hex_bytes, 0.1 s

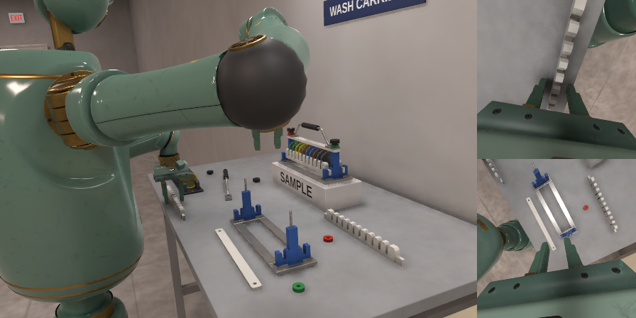R 46 151 721, -2 95 30, 100 0 6, 30. L -248 409 1156, 0 100 -1, -94 0 -35, 40. Base. Camera 434, -2 24 97, 100 8 0

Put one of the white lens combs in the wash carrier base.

800800800800800800BAB800800800800800800ED0800800800
